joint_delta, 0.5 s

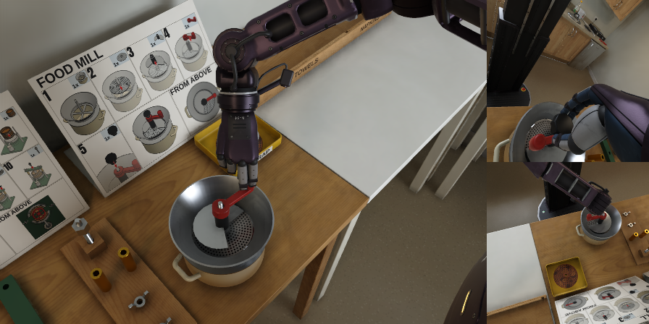R joints 83 33 -112 79 -50 65 78, 445 -90 246, 0 0 -100, -65 76 0, 28, tips 13 17 104, 20 57 105, 6 57 105, -9 36 47, -18 35 43. Torso joints 917. Base. Camera 189 223 804, 39 -47 -79, -77 -64 0

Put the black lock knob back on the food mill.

R497347479340526612355485t503527491i498483494m500489496r500499501l500500500 T499
